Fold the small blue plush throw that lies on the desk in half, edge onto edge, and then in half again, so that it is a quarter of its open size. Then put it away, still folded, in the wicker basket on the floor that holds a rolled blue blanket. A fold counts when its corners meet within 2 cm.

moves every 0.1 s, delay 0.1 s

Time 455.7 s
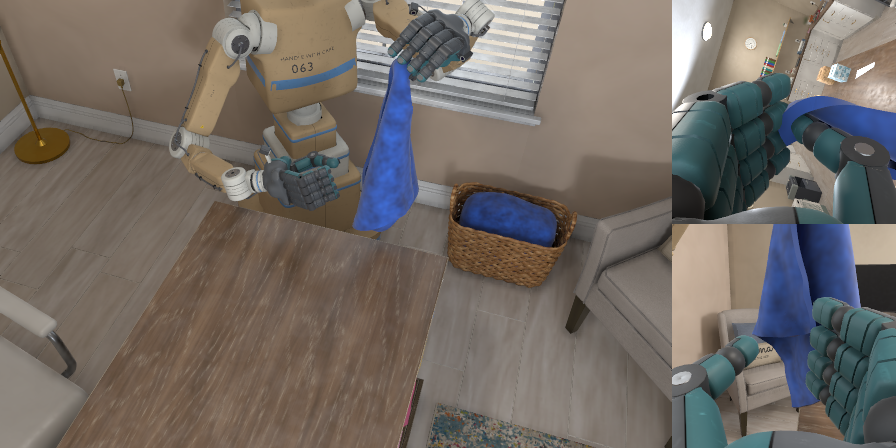C547 R496792564596472491490500400052t500460680i543537683m514537683r486537683l457537683e387828636 L541699552431498428474594523000t500517680i543496683m514496683r486496683l457496683e579759655

R498500513500490498500 L492498516498518501500
R499501513500491498500 L493499515499518501500
R499501513500491498500 L493498516499518502500
R499501513500491498500 L493498516499517502500
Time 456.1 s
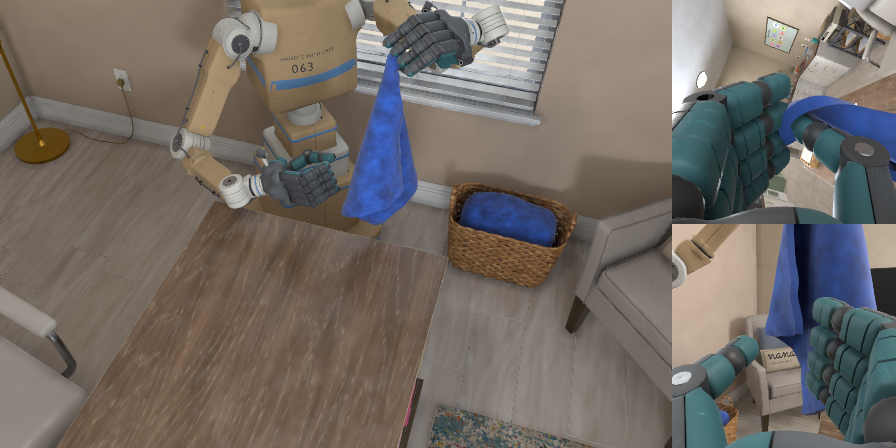C547 R495793569595469504504501400052t500460680i543537683m514537683r486537683l457537683e389828635 L538699558414495449478594528000t500517680i543496683m514496683r486496683l457496683e577752655

R499500512499491498500 L492498515499516502500
R499499511499492498500 L493499514499514501500
R500500509500494499500 L494499511499510500500
R500500507500495500500 L495499510500507500500
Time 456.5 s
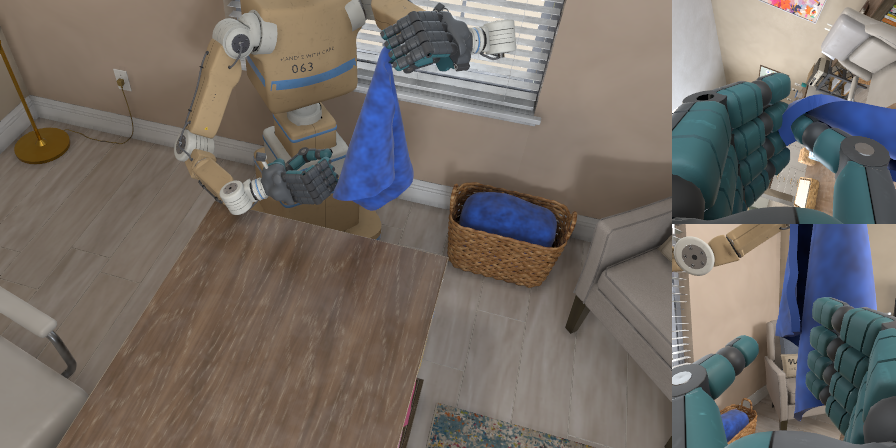C547 R495794573593466516517500401052t500460680i543537683m514537683r486537683l457537683e392829634 L535698563405492470482594530000t500517680i543496683m514496683r486496683l457496683e571738653

R500499504500497500500 L496499510500504500500e482465502
Le489480502
hold
hold
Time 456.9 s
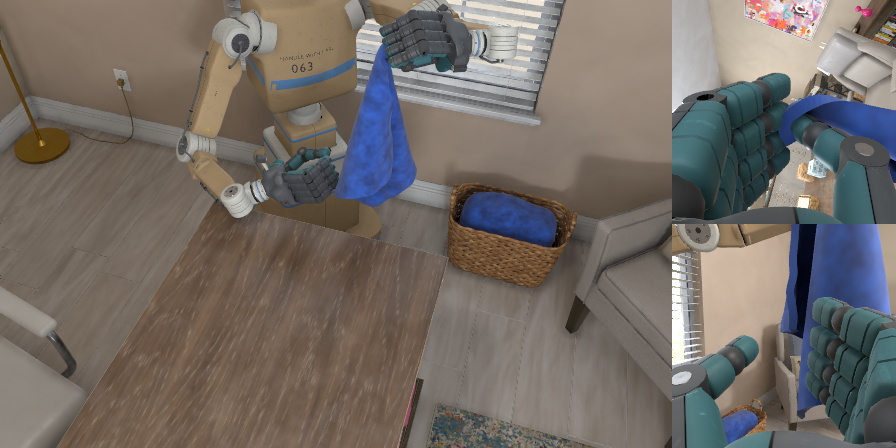C547 R495794575592466519520500402052t500460680i543537683m514537683r486537683l457537683e393829633 L534698564403491475484594531000t500517680i543496683m514496683r486496683l457496683e566726654

hold
hold
L498501508
hold
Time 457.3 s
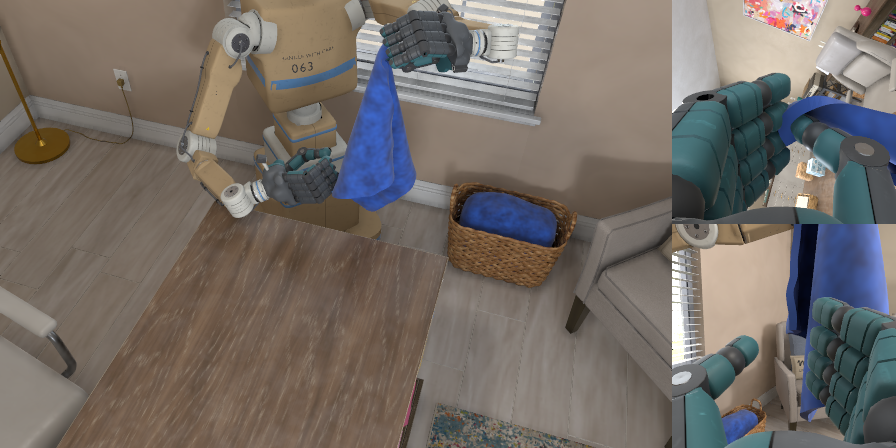C547 R495794575592466519520500402052t500460680i543537683m514537683r486537683l457537683e393829633 L534698563404492475484594531000t500517680i543496683m514496683r486496683l457496683e566726654

R500498501
hold
hold
hold
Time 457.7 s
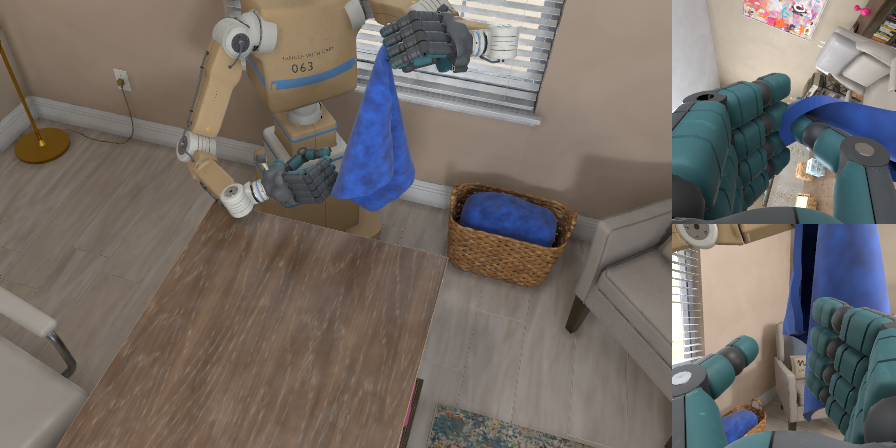C547 R495794574592466519520500402052t500460680i543537683m514537683r486537683l457537683e393829633 L535698563403492475484594531000t500517680i543496683m514496683r486496683l457496683e566726654

hold
hold
hold
hold
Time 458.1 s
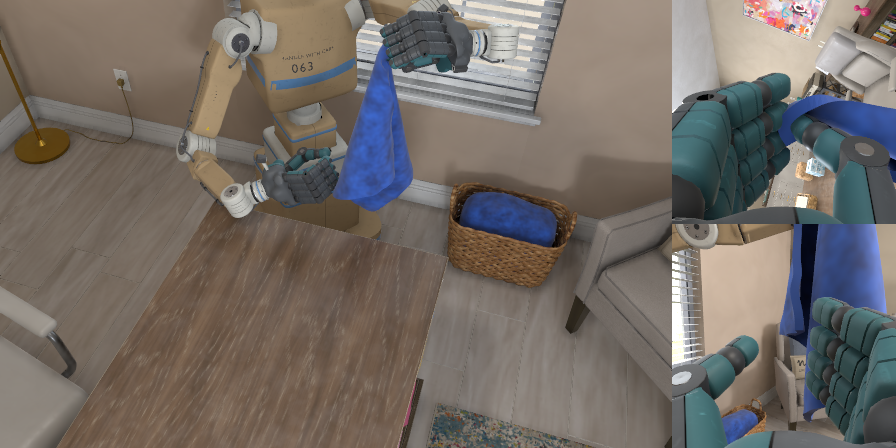C547 R495794574592466519520500402052t500460680i543537683m514537683r486537683l457537683e393829633 L535698563403492475484594531000t500517680i543496683m514496683r486496683l457496683e566726654

hold
hold
hold
hold
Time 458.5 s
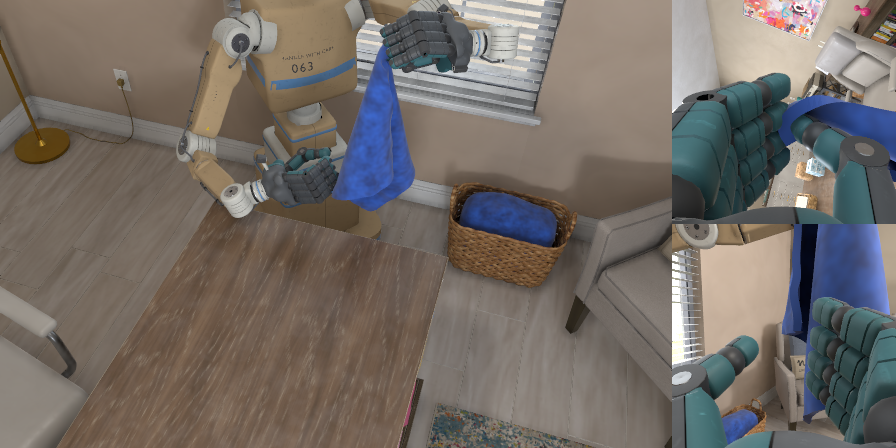C547 R495794574592466519520500402052t500460680i543537683m514537683r486537683l457537683e393829633 L535698563404492475484594531000t500517680i543496683m514496683r486496683l457496683e566726654

hold
hold
hold
hold
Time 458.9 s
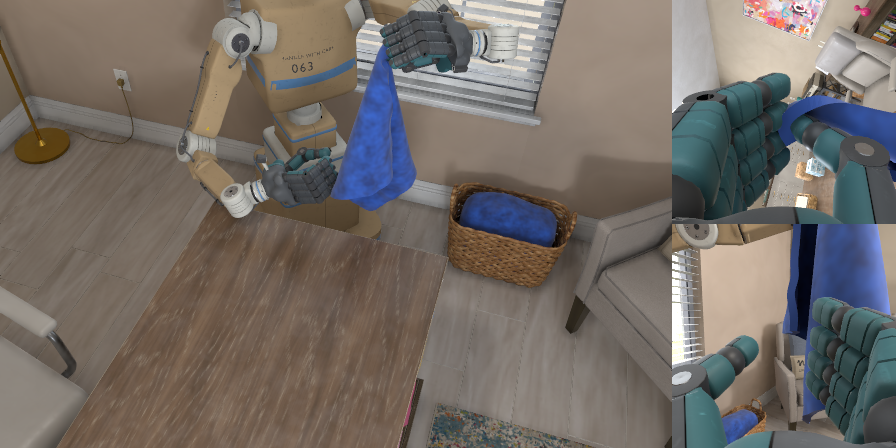C547 R495794574592466519520500402052t500460680i543537683m514537683r486537683l457537683e393829633 L535698563403492475484594531000t500517680i543496683m514496683r486496683l457496683e566726654

hold
hold
hold
hold
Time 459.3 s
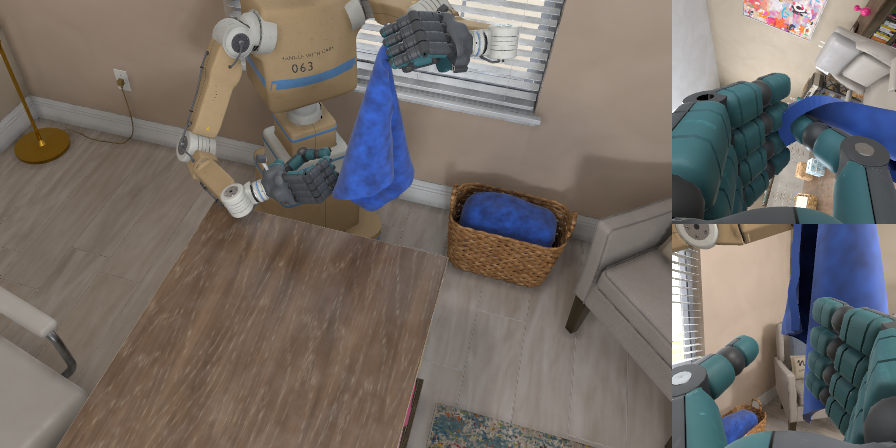C547 R495794574592466519520500402052t500460680i543537683m514537683r486537683l457537683e393829633 L535698563403492475484594531000t500517680i543496683m514496683r486496683l457496683e566726654

hold
hold
hold
hold
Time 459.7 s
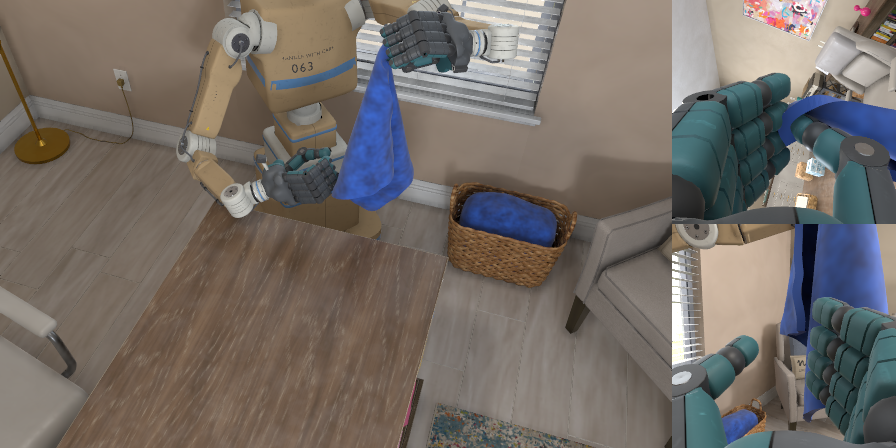C547 R495794574592466519520500402052t500460680i543537683m514537683r486537683l457537683e393829633 L535698563403492475484594531000t500517680i543496683m514496683r486496683l457496683e566726654

hold
hold
hold
hold
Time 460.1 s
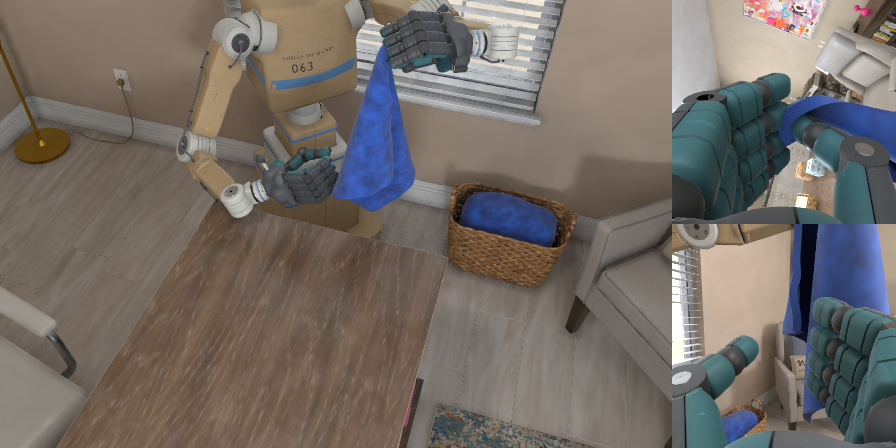C547 R495794574592466519520500402052t500460680i543537683m514537683r486537683l457537683e393829633 L535698563403492475484594531000t500517680i543496683m514496683r486496683l457496683e566726654

hold
hold
hold
hold
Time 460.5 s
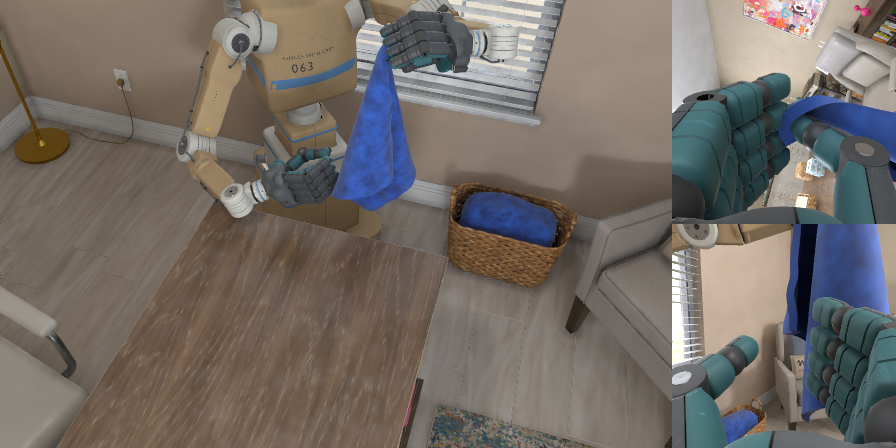C547 R495794574592466519520500402052t500460680i543537683m514537683r486537683l457537683e393829633 L535698563403492475484594531000t500517680i543496683m514496683r486496683l457496683e566726654

hold
hold
hold
hold
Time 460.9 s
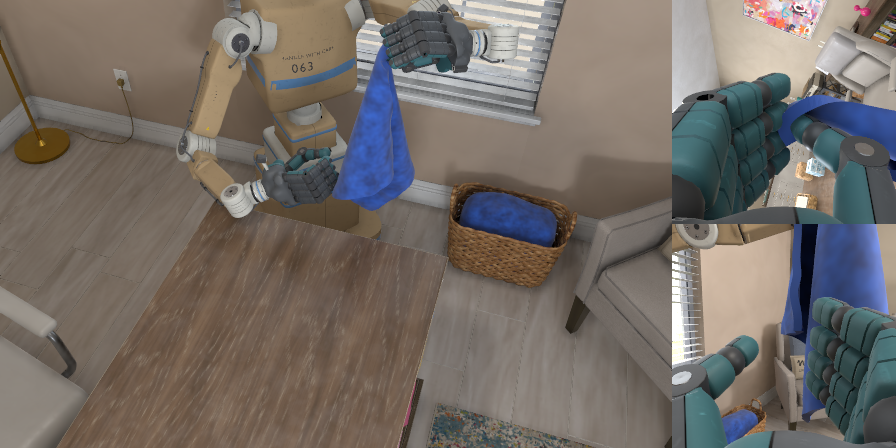C547 R495794574592466519520500402052t500460680i543537683m514537683r486537683l457537683e393829633 L535698563403492475484594531000t500517680i543496683m514496683r486496683l457496683e566726654

hold
hold
hold
hold
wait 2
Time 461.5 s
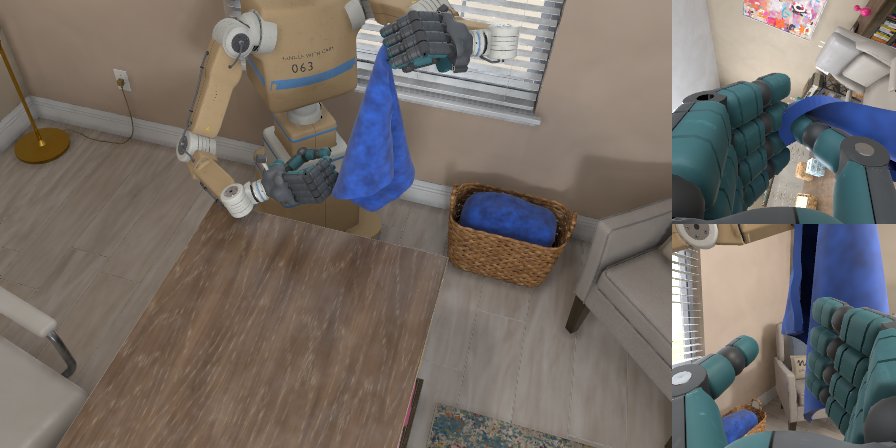C547 R495794574592466519520500402052t500460680i543537683m514537683r486537683l457537683e393829633 L535698563403492475484594531000t500517680i543496683m514496683r486496683l457496683e566726654

hold
hold
R502498502t500501500
R508496502500501499500t500506500i500494500m500494500r500494500l500494500
